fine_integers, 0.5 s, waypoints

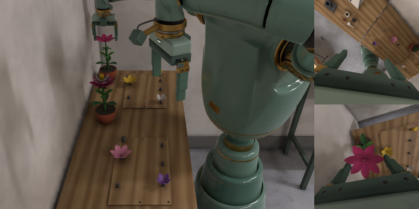R 314 -729 238, 1 0 -100, -90 44 -1, 96. L 436 180 488, 0 0 -100, 0 -100 0, 110. Base. Camera 736 739 858, -36 -74 -56, -90 43 1
31413,-72868,23835,-16648,26594,-74,9596,43606,18003,48753,31411,23,46,11000,0,0,0

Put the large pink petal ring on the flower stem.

30888,-74132,22640,-16657,26605,-106,8851,43628,18007,48741,31413,24,41,11000,4,1,-1
